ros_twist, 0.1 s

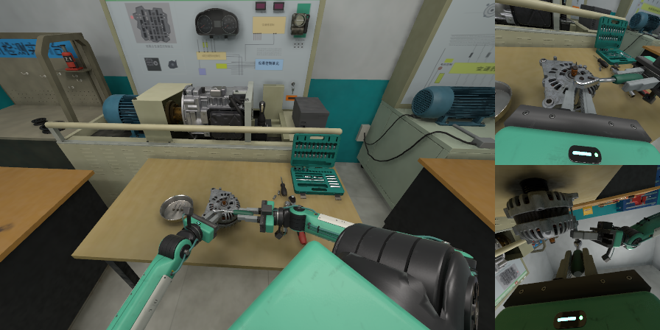R 467 -342 150, 76 65 -5, -65 76 1, 21. L 544 -281 131, 33 -89 -31, -94 -34 0, 12. Camera 118 -62 735, 59 -52 -62, -67 -75 0

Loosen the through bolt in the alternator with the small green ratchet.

right_twist: {linear: {x: 0.086, y: -0.065, z: 0.004}, angular: {x: 0.05, y: 0.00, z: 1.20}}
right_gripper: {position: 0.000}
left_twist: {linear: {x: -0.001, y: 0.000, z: 0.000}, angular: {x: 0.00, y: 0.00, z: 0.00}}
left_gripper: {position: 0.010}
